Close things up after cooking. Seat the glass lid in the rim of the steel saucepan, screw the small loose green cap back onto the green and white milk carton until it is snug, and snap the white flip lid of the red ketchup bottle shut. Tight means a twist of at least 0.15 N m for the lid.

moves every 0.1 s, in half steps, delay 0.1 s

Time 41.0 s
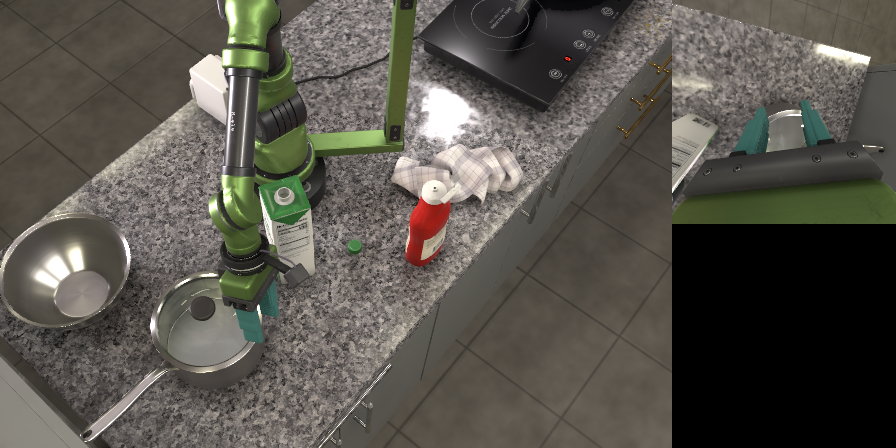C558 R472762369508595471471474408046e474665450

R573530564530424520500
R572530570531422515500
R571530574532422509500
R571530574532422506500
R572530573528422501500
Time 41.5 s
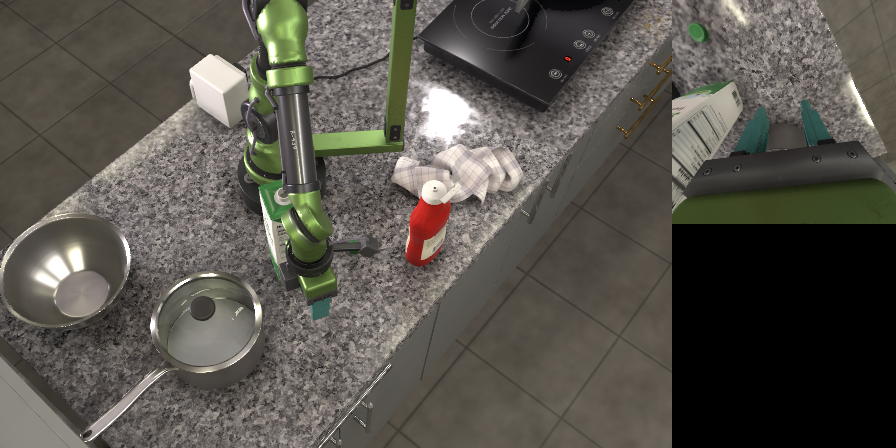C558 R491770385500600502544502410046e481666445

R565530573524420496500
R554530575520418491500
R535530575513416487500
R519530574508416484500
R506530573506420483500
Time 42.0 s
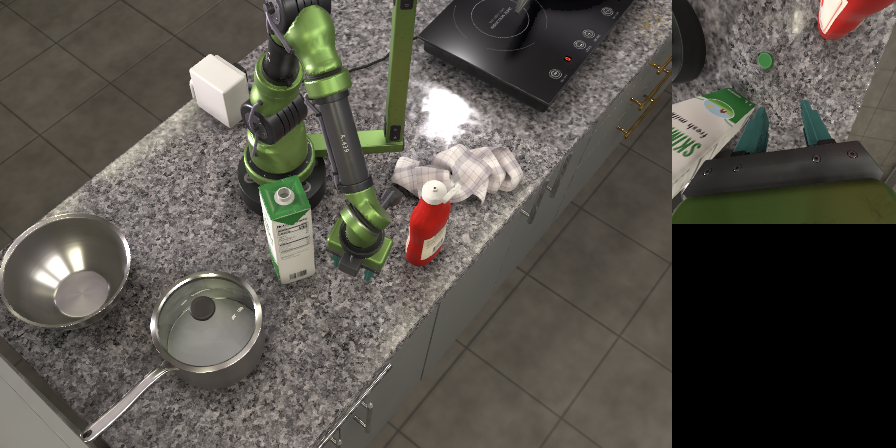C558 R507780407494598519596511475046e486667445

R500528567505426484500
R499520549505444489500
R501512532503464492500
R500506514502482497500
R500502504501494498500
